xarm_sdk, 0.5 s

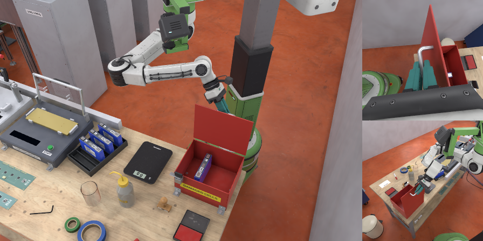R 274 422 329, -27 58 -77, 69 67 26, 10. Camera 766 1250 1271, -23 -65 -72, -94 34 0
arm.set_servo_cartesian([273.8, 422.4, 329.1, 161.7, -35.8, 145.1])
arm.set_gripper_position(89)

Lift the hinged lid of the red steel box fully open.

arm.set_servo_cartesian([241.9, 389.3, 316.3, 159.0, -35.4, 147.1])
arm.set_gripper_position(225)
